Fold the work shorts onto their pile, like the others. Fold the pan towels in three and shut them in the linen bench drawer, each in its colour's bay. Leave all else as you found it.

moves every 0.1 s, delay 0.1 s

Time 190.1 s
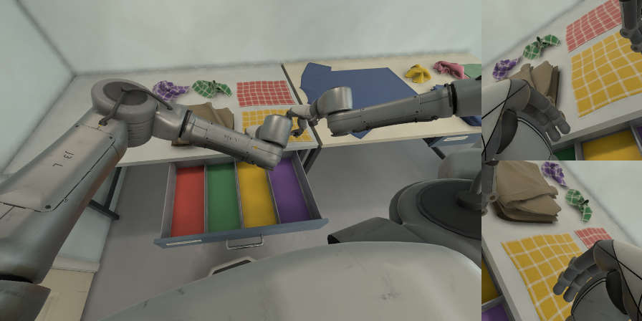C554 R557636388500600500438500578036t514524634i525577635m507577635r488578631e635541322 L520637364499600500541501409036t514476634i525423635m507423635r489423631e450557318 E483554

B470437540
B470436541
B470435542
B470436542
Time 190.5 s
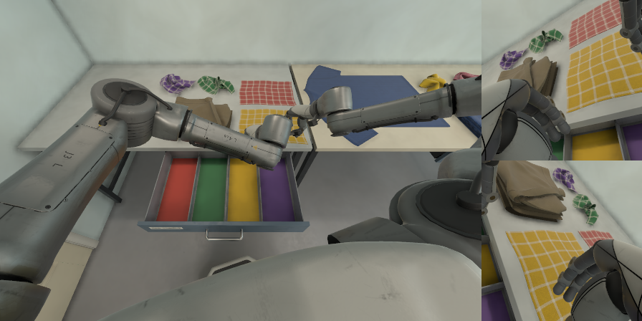C554 R557636388500600500438500578036t514524634i525577635m507577635r488578631e633541321 L520637364499600500541501409036t514476634i525423635m507423635r489423631e448557319 E483554

B470436541
B471438540
B471439539
B472441538
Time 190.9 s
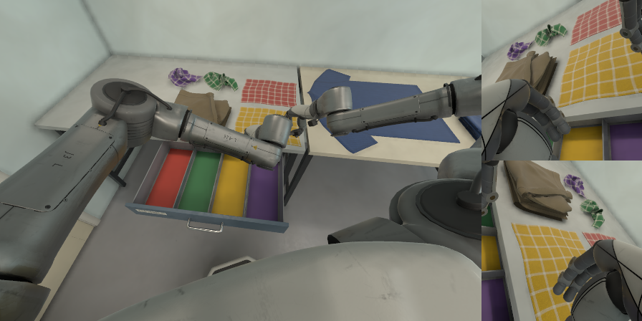C554 R557636388500600500438500578036t514524634i525577635m507577635r488578631e632541321 L520637364499600500541501409036t514476634i525423635m507423635r489423631e447557319 E483554

B474443537
B475447534
B476451531
B478455529
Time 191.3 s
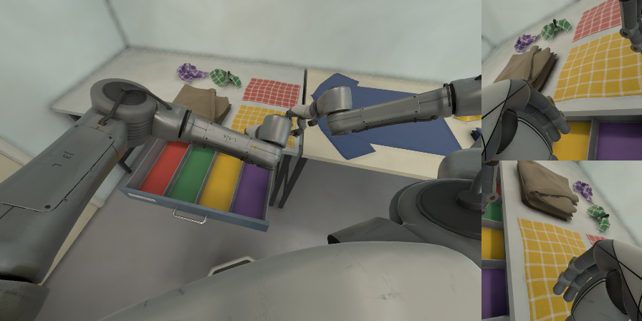C554 R557636388500600500438500578036t514524634i525577635m507577635r488578631e632541321 L519637364499600500541501409036t514476634i525423635m507423635r489423631e447558319 E483554

B481459527
B482464524
B484469521
B487474517
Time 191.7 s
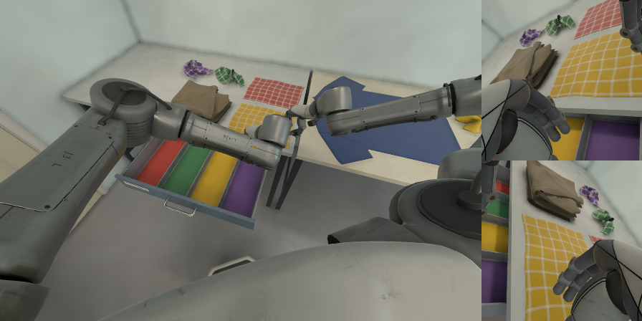C554 R557636388500600500438500578036t514524634i525577635m507577635r488578631e632541321 L519637364499600500541501409036t514476634i525423635m507423635r489423631e447557319 E483554

B490479513
B493484510
B495490507
hold
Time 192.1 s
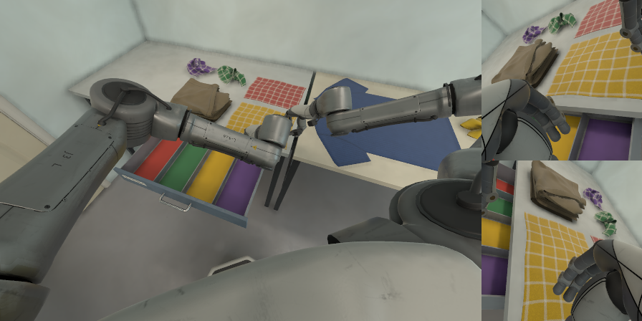C554 R557636388500600500438500578036t514524634i525577635m507577635r488578631e632541321 L519637364499600500541501409036t514476634i525423635m507423635r489423631e447557319 E483554

B499496503
B500491506
B500484512
B499478517
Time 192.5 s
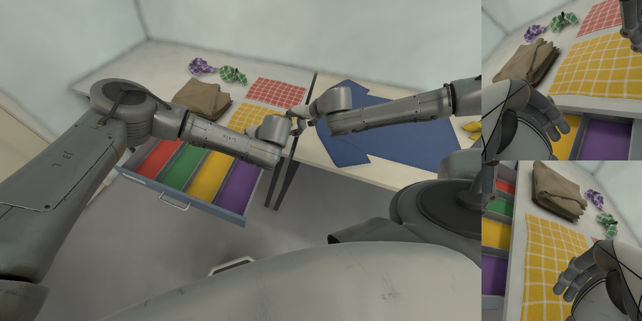C554 R558636388500600501438500578036t514524634i525577635m507577635r488578631e634541322 L520637364499600500541501409036t514476634i525423635m507423635r489423631e449558319 E483554

B499471522
B499465526
B499459531
B498454535
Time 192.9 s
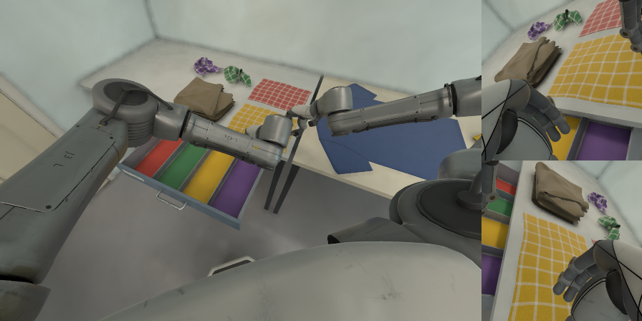C554 R558636388500600500438500578036t514524634i525577635m507577635r488578631e633541321 L520637364499600500541501409036t514476634i525423635m507423635r489423631e448558319 E483554

L499499499 B498450538
B499447540
B499443542
B499441544
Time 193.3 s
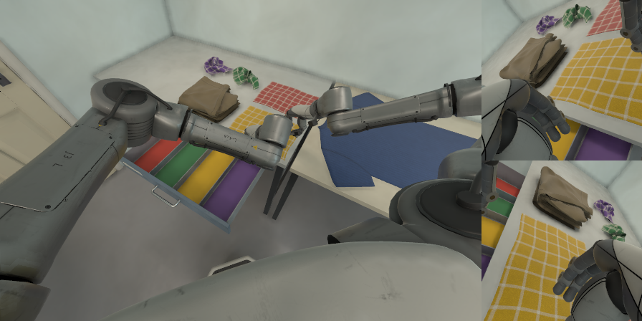C554 R557636388500600500438500578036t514524634i525577635m507577635r488578631e634541324 L520637364499600500541501409036t514476634i525423635m507423635r489423631e449557319 E483554

B499439546
B499438547
B499438547
B499439546
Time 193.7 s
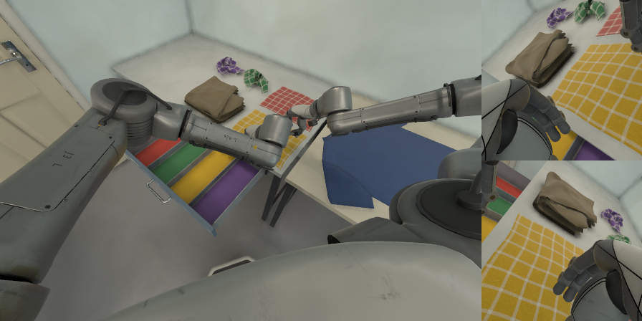C554 R557636388500600500438500578036t514524634i525577635m507577635r488578631e632541321 L520637364499600500541501409036t514476634i525423635m507423635r489423631e447557319 E483554

B499440545
B499443543
B499446541
B498449538
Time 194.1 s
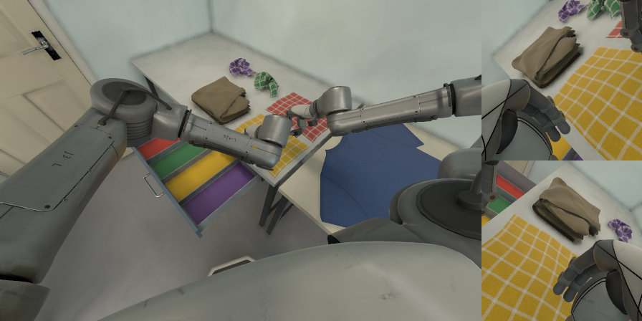C554 R557636388500600500438500578036t514524634i525577635m507577635r488578631e632541321 L519637364499600500541501409036t514476634i525423635m507423635r489423631e447557319 E483554

B498454535
B499459531
B499464527
B499469523
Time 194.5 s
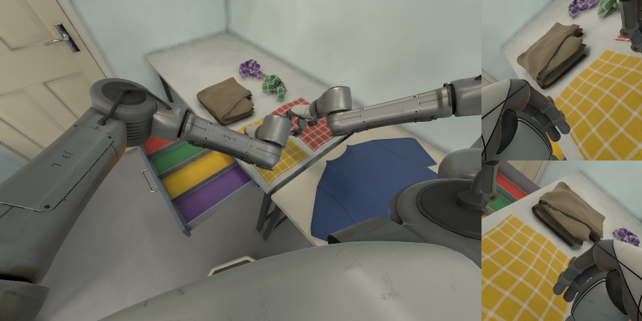C554 R557636388500600500438500578036t514524634i525577635m507577635r488578631e633541322 L519637364499600500541501409036t514476634i525423635m507423635r489423631e447557319 E483554

B499476518
B499483513
B499490508
hold
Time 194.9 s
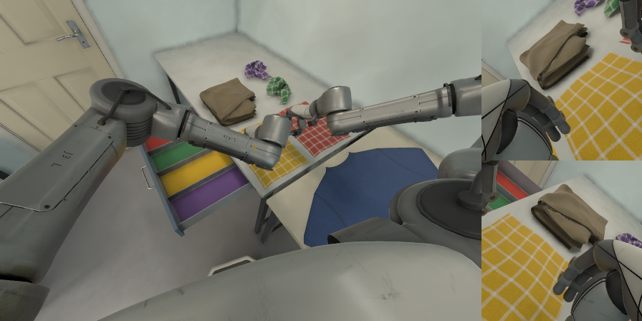C554 R557636388500600500438500578036t514524634i525577635m507577635r488578631e632541320 L519637363499600500541501409036t514476634i525423635m507423635r489423631e446557318 E483554

hold
hold
hold
hold
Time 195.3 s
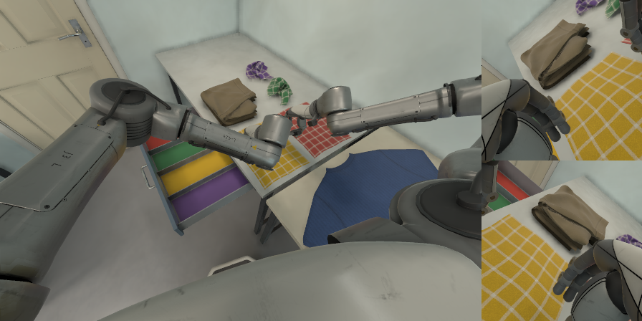C554 R557636388500600500438500578036t514524634i525577635m507577635r488578631e633541321 L520637364499600500541501409036t514476634i525423635m507423635r489423631e448557319 E483554

E503499
E520496
E545492
E565489
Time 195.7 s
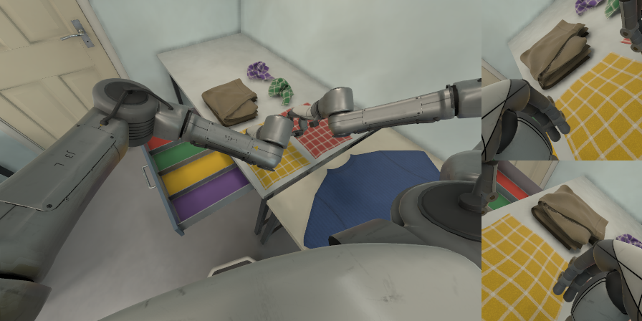C554 R560636387500600500439500580036t514524634i525577635m507577635r488578631e634541318 L522637363499600500540501408036t514476634i525423635m507423635r489423631e449557320 E484554

E565490
E544493
hold
hold
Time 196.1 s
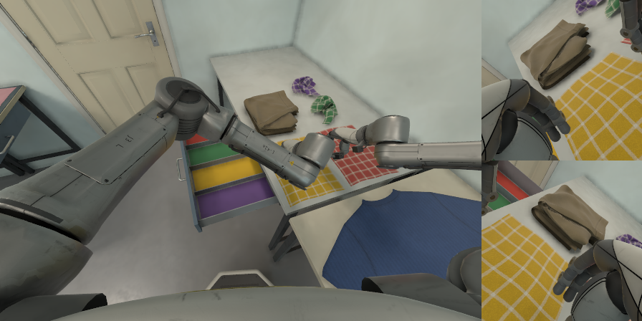C552 R598637367500600500462500593036t514524634i525577635m507577635r488578631e652542281 L555638354499600500514501401036t514476634i525423635m507423635r489423631e474558331 E499552

hold
hold
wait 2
R499502499 L499502499
R499505499 L499505499
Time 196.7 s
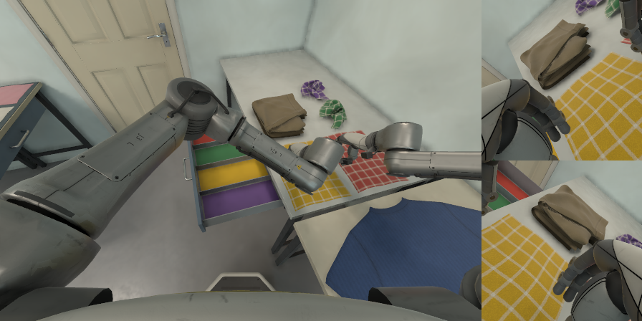C551 R600637365500600500464500593036t514524634i525577635m507577635r488578631e652542279 L557638353499600500513501401036t514476634i525423635m507423635r489423631e475558332 E500552

R500509499 L499509499
R500512499 L499512499500499500500
R500515499 L499515499
R500516499 L499517498
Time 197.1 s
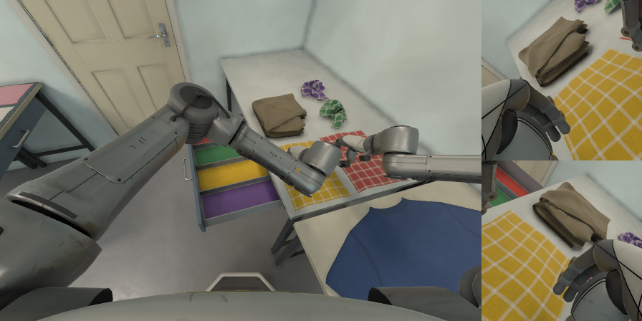C551 R601641365500600500464500593036t514524634i525577635m507577635r488578631e652545279 L557642353499600500513500401036t514476634i525423635m507423635r489423631e476561331 E500552

R500518499501501500500 L499518497501499499500
R500518499 L500518497
R501518498 L500518498500499500500
R500518498 L499517498500499500500e502524493
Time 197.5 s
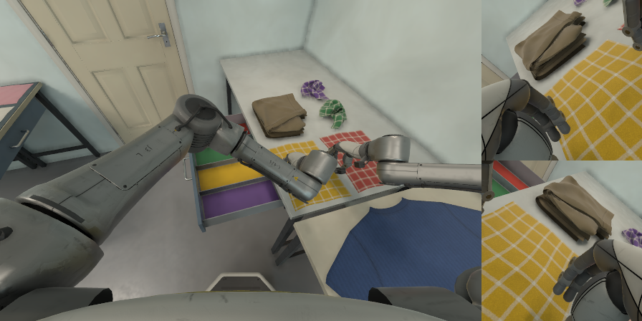C551 R601649365500600501464499593037t514524634i525577635m507577635r488578631e652552280 L558650352499600501514501401036t514476634i525423635m507423635r489423631e477567329 E500552

R500517498 L499516498e499528492
R500514499 L499514499501499500500e500523492
R500509499 L499511499e501517493
R500506499 L499507499e500514495
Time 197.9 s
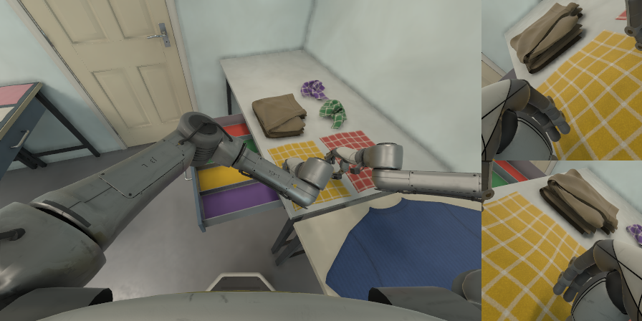C551 R602657365500600501464499593036t514524634i525577635m507577635r488578631e651558280 L558657352499600501516501401036t514476634i525423635m507423635r489423631e477577326 E500552

L499503499
R499501499500501500500
R499499499
hold
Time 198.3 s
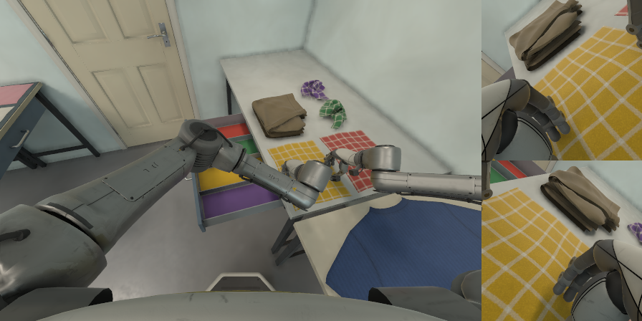C551 R602658365500600501465499594036t514524634i525577635m507577635r488578631e651560280 L557659352499600501516501401036t514476634i525423635m507423635r489423631e476580325 E500552

hold
hold
hold
R499498500
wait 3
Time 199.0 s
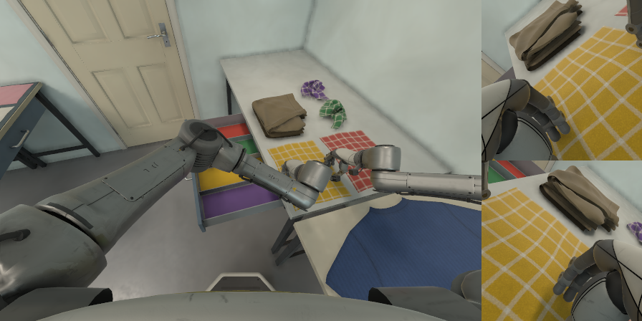C551 R602658366500600501465499594036t514524634i525577635m507577635r488578631e651559280 L558659352499600501516501401036t514476634i525423635m507423635r489423631e476580325 E500552

R499500498 L499500500
R499502498 L499501500
R499503499 L499502499
R499503499 L499503499
R500504499 L500503500500500499500
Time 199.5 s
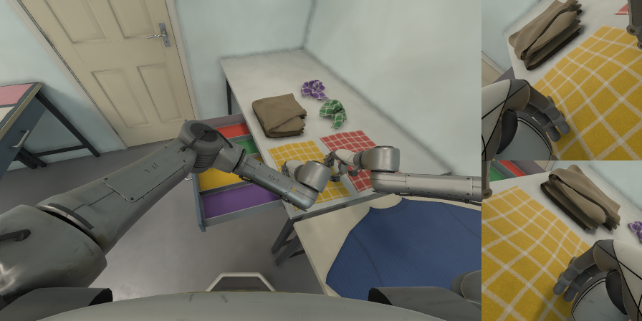C551 R602660366500600501465499594036t514524634i525577635m507577635r488578631e651560280 L557660353499600501516501401036t514476634i525423635m507423635r489423631e477580325 E500552

R500504498 L500502500
R500504498 L499502500
R499504498 L499503499
R499504498 L499504499
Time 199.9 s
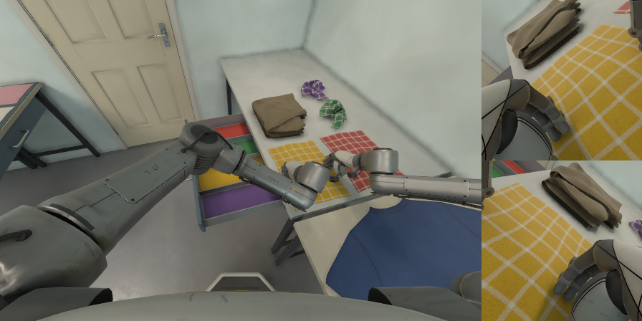C551 R602662365500600501465499594036t514524634i525577635m507577635r488578631e651562280 L558662353500600501516501401036t514476634i525423635m507423635r489423631e477581325 E500552

R499504498 L499503500
R499499499 L499498499
Rt500501500r500498500 Lm499499500
Rt500506500i500498500m500499500r500495500
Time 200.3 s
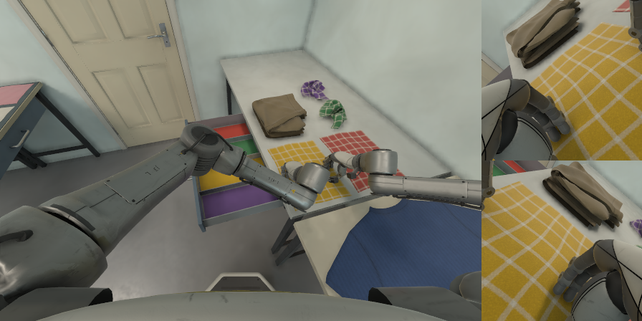C551 R602662365500600501465499594036t514525634i525577635m507577635r488578631e651563280 L558663353500600501516501401037t514476634i525423635m507423635r489423631e477582325 E500552

Rt500509499i500496500m500498500
Rt500508499m500497500r500496500 L499499499
Rt500506499i500496500m500497500r500497500
Rt500503500m500497500r500496500
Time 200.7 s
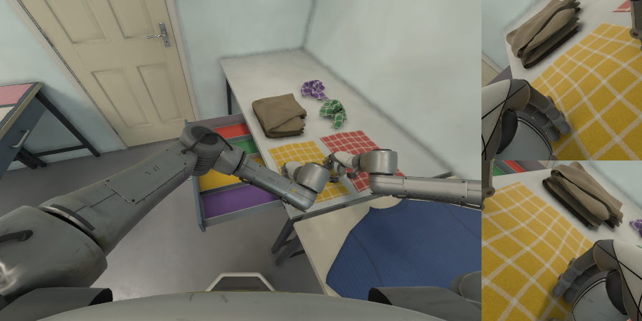C551 R602662365500600501465499594026t516532633i525573635m507575635r489572631e651563280 L558663353500600501516501401037t514476634i525423635m506423635r489423631e477582324 E500552

Rt499493501i500502500m500501500r500503500 Lt500498500m500501500r500502500
R499500499t498490501i500506500m500504500r500507500 L499500499t500493499i500503500m500502500r500504500
R499499499i500507501 L499499499t501491498i500504499m500503499r500504500
Rt499493501i500506501 Lt500492498i500504499r500503500
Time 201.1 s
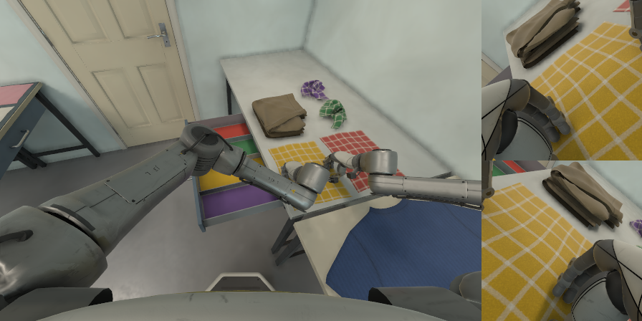C551 R602662365500600501465499594033t515527634i525576635m507577635r489577631e651563280 L558663353500600501516501401029t515470633i525425635m506424635r489426631e477582324 E500552

Rt499495501i500503501 Lt500495499i500503499m500502499r500503500
Ri500502500 Lt499497500i500502500
Rt499496501 Lt499498500m500502500
Rt499496500 Lt498510502i500495501m501497501r500494500
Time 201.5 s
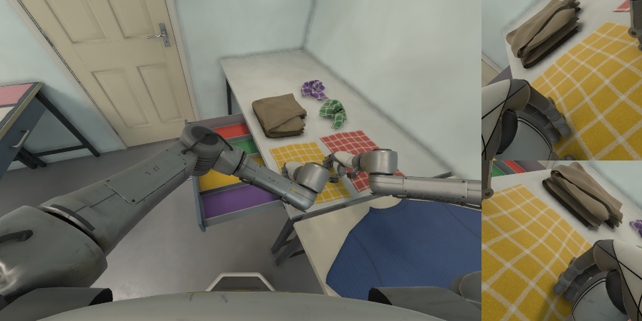C551 R602662365500600501465499594037t514525634i525578636m507577635r488578631e651563280 L558663353500600501516501401022t516465632i525428634m506426634r489429631e477582324 E500552

Rt500499500i500499500r500499500 Lt499506502i500497501m501498501r500501500
Rt501506500i500495500m500496501r500496500 Lt500501501i500501501m500502501r500505500
R499501499t501505500m500496500r500495500 Lr500505500
Rt501505500i500494500m500495500r500495500 L499500499t501495500i500504500m500505500r500505500
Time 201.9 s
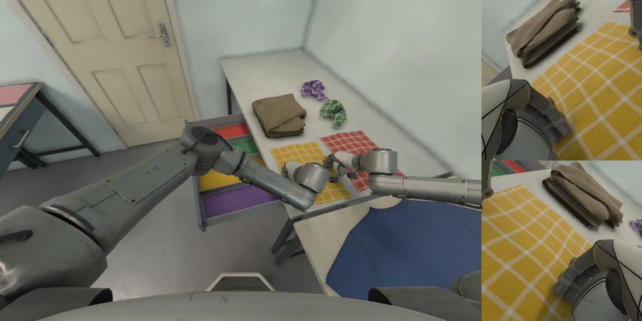C551 R602662365500600501465499594033t515526634i525575636m507575636r489574631e651563280 L558663353500600501516501401026t515469634i525427635m506427635r489431631e477582324 E500552

Rt501505500i500494500m500495500r500495500 L499501499i500505500m500505500r500505500
R499502499t501505500i500494500m500495500r500495500 L499502499t500497500m500505500r500505500
Rt501505500i500494500m500495500r500495500 Lt500497500i500504500m500505500r500506500
Rt501505500i500494500m500495500r500495500 L499503500t501497500i500505500m500505500r500505500
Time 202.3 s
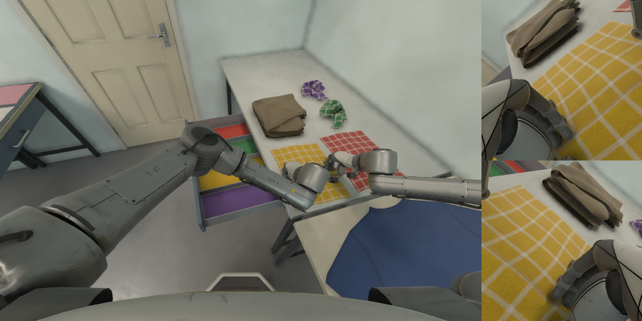C551 R602662365500600501465499594024t515529635i525569636m506569635r489569631e651563281 L558663353500600501516501401018t516467634i525432635m506432635r489436632e477582325 E500552

Rt501505500i500494500m500495500r500495500 Lt501496500m500505500r500506500
Rt501506500i500494500m500495500r500495500 L499502500i500505500m500505500r500506500
Rt501506500i500494500m500495500r500495500 Lt501496500i500505500m500505500r500506500
Rt501506500i500493500m500495500r500495500 Lt501496500i500505500m500505500r500506500
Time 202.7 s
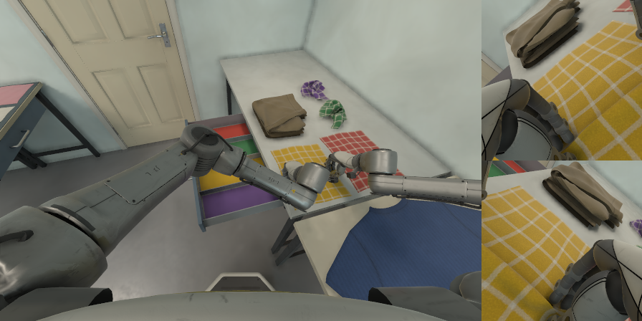C551 R602662366500600501465499594012t516535635i525562636m506563635r489563631e651563281 L558663353500600501516501401009t516463634i525438635m506439635r489444632e477582325 E500552

Rt501506500i500493500m500494500r500495500 Lt501496500i500505500m500505500
R500502499t501507500i500493499m500494500r500495500 Lt501496500i500505500m500505500
R500502499t500502499i500493498m500496499r500495500 Lt501495500i500505500m500505500
R500502499t502515495i498491497m500494497r500494500 Lt501494500i500505499m500505500
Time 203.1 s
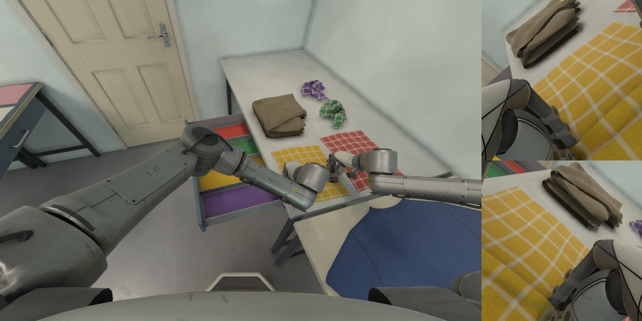C551 R602662366500600501465499594005t516536636i525555636m507560637r489556631e651563281 L558663354500600501516501401001t517461635i525443636m507444636r489449632e477582325 E500552

Rt503527490i496486494m499490495 Lt501495499i500503499m500502499
Rt505538484i495482491m499487494 Lt502482494i498510496m499506497
Rt505536484 Lt504471487i496516493m499509495
Rt504534485 L498502499t504466484i495519491m499511494
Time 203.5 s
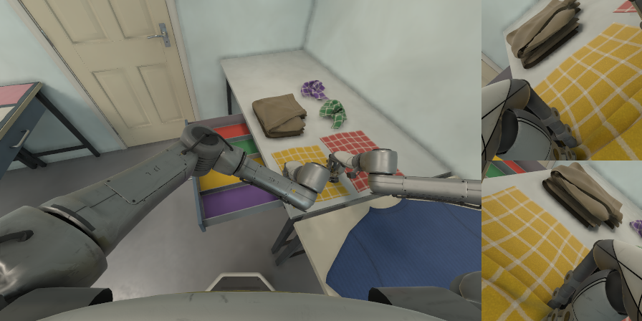C551 R602662366500600501465499594000t517539635i524552635m507559636r489551631e651563281 L558663354500600501516501401000t517459635i526445636m506446636r489449632e477582325 E500552

Rt504534485 Lt504468485i494518492
R500502499t504534485 Lt504468485i494518492
Rt504534485 Lt504469485
Rt504534485 Lt504470485
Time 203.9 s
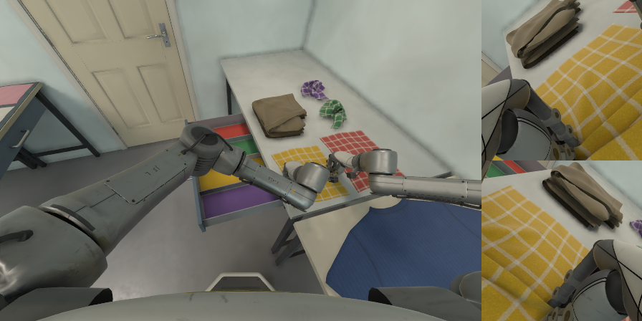C551 R602662366500600501465499594000t517540635i524553635m507559636r489551631e651563281 L558663353500600501516501401000t517456634i528446636m506446635r489449632e477582325 E500552

Rt504533485 Lt504470486
Rt504533485 L498502499t504470486
Rt504533485 Lt504470486
Rt504533485 Lt504470486
Rt504533485 Lt504470486
Rt504533485 Lt504470486
Rt504533485 Lt504470486
R500501499t504533485 Lt504470486
R500499500t504533485 L498499500t504470486
R500495501t504533485 L498495500t504470486
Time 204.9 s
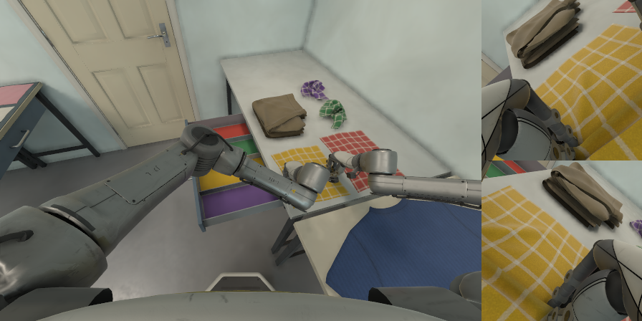C551 R602662366500600501465499594000t517540635i524553635m507559636r489551631e651563281 L558663353500600501516501401000t518456634i527445636m506446635r489449632e477582325 E500552

R500488501501500500500t504533485 L497489501501500501500t504470486
R500482501502500500500t504533485 L497483502502500501500t504470486
R500477502502500500500t504533485 L498478502t504470486
R500474503502500500500t504533485 L498476502502500501500t503470486
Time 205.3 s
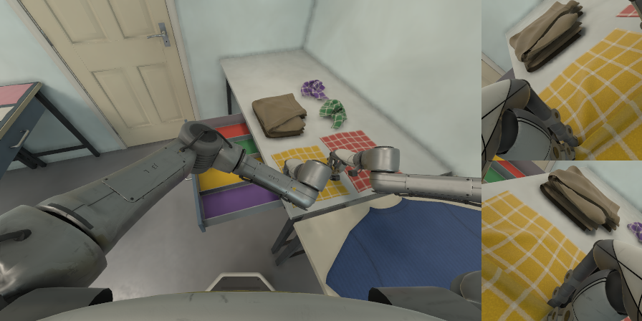C551 R601658366499600502465498594000t517540635i524553635m507559636r489551631e651561279 L558659354499600502516502401000t518455634i527445636m506446635r489449632e476580325 E500552

R499473504502500500500t504533485 L497475503502500501500t503470486e500484506
R498473504502500500500t504533485 L497474503502500501500t503470485e500483506
R498473504502500501500t504533485 L497474503502500501500t504470485e499485505
R498474503503500501500t504533485 L497474503502500501500t503470485e499487504
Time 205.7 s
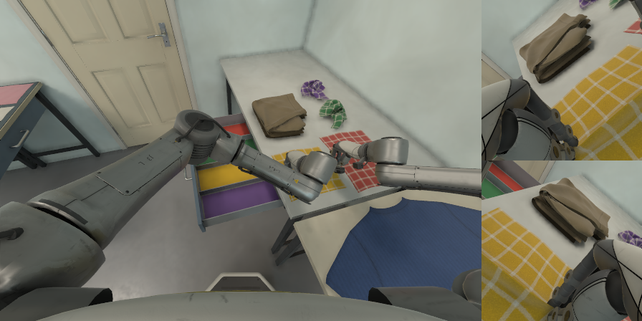C551 R601648368499600505465495594000t517540635i524553635m507559636r489551631e652554279 L557648356498600505516505401000t518455634i527445636m506446635r489449632e475574328 E500552

R497472503503500501500t504533485 L496474503503500501500t503470485e499486504
R498470502504500500500t504533485 L496472503504500501500t503470485e498482505
R497468503504500501500t504533484 L496470503504500501500t503470486
R497466503504500501500t504533484 L497468503504500502500t503470486
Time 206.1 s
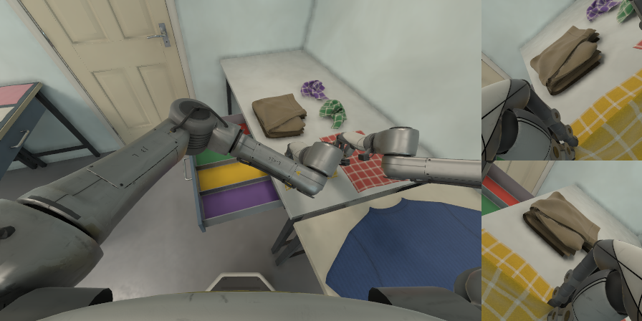C551 R600635370497599510465490593000t517540635i524553635m507559636r489551631e654546276 L556636358497599510516511402000t518455634i527445636m506446635r489449632e474565331 E500552

R495465504504500501500t504533485 L496468503504500502500t503470485
R495466504504500501500t504533485 L494467503504500501500t504470485
R495469504504500501500t504533485 L493468503504500501500t504470485e497481504
R494470504505500501500t504533485 L494470505504500501500t504470485e500481503
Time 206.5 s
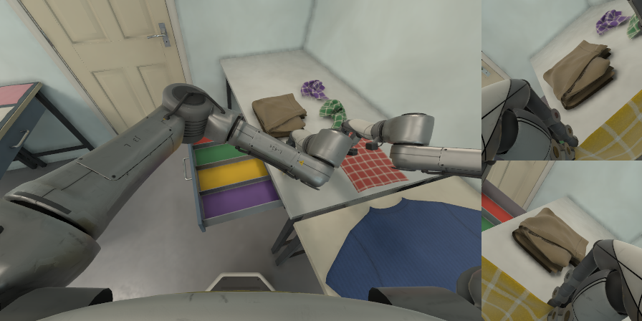C551 R598623372496599515465485593000t517540635i524553635m507559636r489551631e654541274 L555624360495599515516516403000t518455634i527445636m506446635r489449632e472560332 E500552

R494474504505500501500t504533485 L494474504504500502500t504470485e499484502
R494478504504500501500t504533485 L493478504504500502500t503470485e496486502
R493483504504500501500t504533485 L491484503504500501500t503470485
R492488504504500501500t504533485 L490489503504500501500t503470485
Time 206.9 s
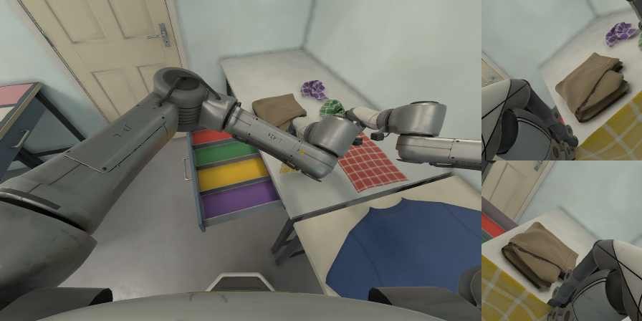C551 R596612374494598521466478591000t517540635i524553635m507559636r489551631e655538272 L552612362493597521515522404000t518455634i527445636m506446635r489449632e471553334 E500552

R490495503503500500500t504533485 L489494503503500501500t504470485
R488498503502500500500t504533485 L487498503t504470485
R485499502t504533485 L484500502t504470485
R482500502501500500500t504533485 L482500501501500500500t504470485
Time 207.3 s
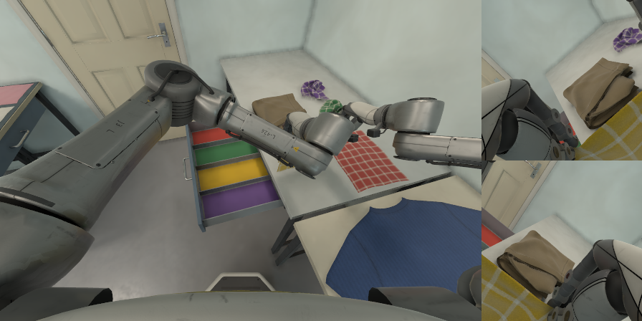C551 R591609376493597525466474590000t517540635i524553635m507559636r489551631e654540274 L547610364492596525515526405000t518455634i527445636m506446635r489449632e466551335 E500552

R479499502501499500500t504533485e495507514 L478499501t504470485
R477498501t504533485e495506515 L476499500t504470485e482496504
R474498501501500500500t504533485e495507516 L474499500500499501500t503470485
R473499501t504533485e493511518 L473499500501499501500t503470486
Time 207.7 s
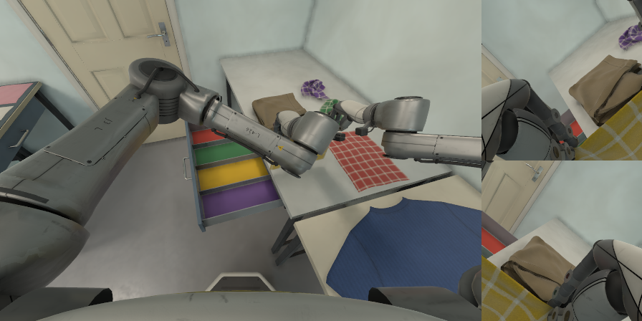C551 R583608377493596526465473590000t517540635i524553635m507559636r489551631e653542278 L540609365492596526515527405000t518455634i527445636m506446635r489449632e459550336 E500552

R471500500501500500500t504533485e492512519 L472500499t503470485
R470499499t504533485 L470499499t503470485
R469499499501499500500t504533485 L468499499t503470485
R468499498t504533485 L468499499501500500500t503470485
